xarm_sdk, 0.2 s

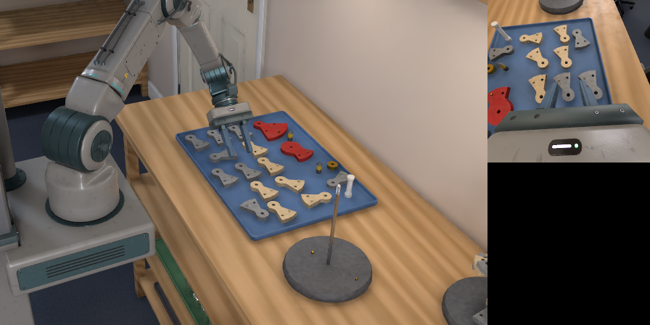R 511 151 69, -1 -71 -71, -100 2 0, 42. Base. Camera -186 -1152 1024, 40 73 -56, 89 -46 3
arm.set_servo_cartesian([510.7, 150.8, 69.1, -179.9, -45.2, -91.1])
arm.set_gripper_position(323)
base.move(0.0, 0.0, 0.0)

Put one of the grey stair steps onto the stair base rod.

arm.set_servo_cartesian([512.5, 152.0, 56.0, -179.9, -45.2, -91.1])
arm.set_gripper_position(299)
